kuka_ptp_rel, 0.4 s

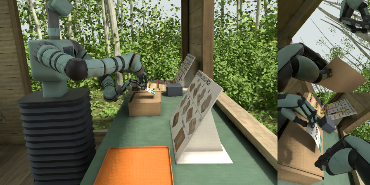R joints 58 61 -52 98 108 -58 -5, 515 -155 168, 6 12 -99, 47 87 13, 0, tips 11 41 102, 17 37 104, 4 40 104. L joints 45 18 -78 91 -41 -98 133, 499 -31 151, 96 -9 -25, -25 3 -97, 0, tips 13 -36 104, 17 -44 105, 4 -45 105. Torso joints 312. Base. Camera 505 -1352 434, -1 97 -24, 100 0 -6

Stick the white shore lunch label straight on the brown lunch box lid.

R: PTP_REL {A1 1.53, A2 -3.80, A3 -1.05, A4 -3.15, A5 1.40, A6 -2.40, A7 -3.32}
L: PTP_REL {A1 -2.01, A2 -0.60, A3 0.12, A4 -0.60, A5 1.71, A6 1.44, A7 -1.05}
L: GRIP(0.6)
